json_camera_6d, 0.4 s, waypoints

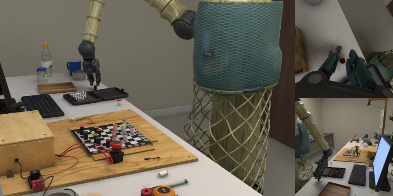R -296 -98 2126, 9 69 72, 98 7 -19, 25. Camera 562, 1 -96 -29
{"arm": {"position": [-0.296, -0.098, 2.126], "rotation": [0.182, -0.722, 0.667, 0.979, 0.069, -0.193], "gripper": 0.025}}

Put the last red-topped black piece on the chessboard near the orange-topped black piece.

{"arm": {"position": [-0.296, -0.092, 2.129], "rotation": [0.183, -0.721, 0.668, 0.979, 0.069, -0.193], "gripper": 0.025}}
